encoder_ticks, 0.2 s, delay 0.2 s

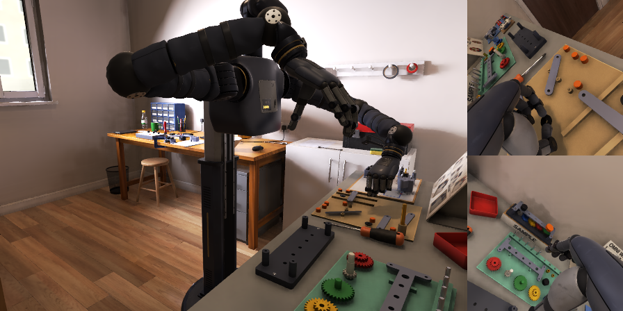R joints 106 89 -86 124 -100 77 -144, 448 -377 314, 0 0 -100, 100 0 0, 96, tips 15 -12 123, 21 106 124, 4 106 125, -13 107 122, -28 104 102. L joints 68 32 -87 85 106 -57 -62, 495 45 45, 0 -3 -100, 22 97 -3, 5, tips 18 -32 106, 18 -60 108, 6 -44 64, -10 -43 57, -21 -41 52. Torso joints 726. Base. Camera 646 -942 388, -57 79 -22, 81 59 0
3257,3057,1075,3459,915,2922,414,96,15,-12,123,21,106,124,4,106,125,-13,107,122,-28,104,102,2823,2415,1054,3014,3259,1402,1339,5,18,-32,106,18,-60,108,6,-44,64,-10,-43,57,-21,-41,52,726,0,0,2048

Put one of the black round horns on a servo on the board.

3258,3057,1076,3459,916,2924,415,96,15,-12,123,21,106,124,4,106,125,-13,107,122,-28,104,102,2827,2655,1078,3167,3283,1429,1386,1,18,-34,105,19,-57,106,6,-44,64,-10,-43,57,-21,-41,52,725,0,0,2048
